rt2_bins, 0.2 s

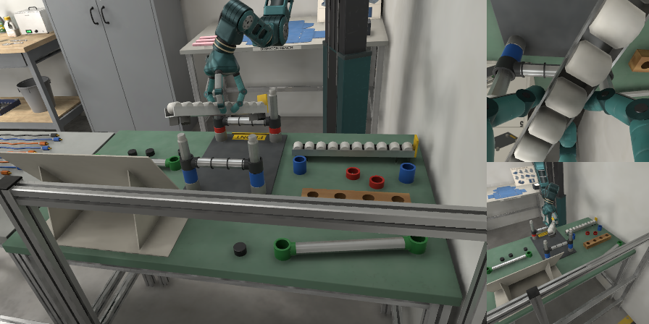R 421 465 238, 10 44 -89, -68 69 26, 37, tips 0 -35 153, 20 12 150, -19 11 151. Base. Camera 482 1404 664, -8 -84 -54, -98 17 -11

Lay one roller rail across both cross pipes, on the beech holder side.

0 120 111 112 90 124 164 217 128 128 128 128 128 128 128 128 128 128 128 128
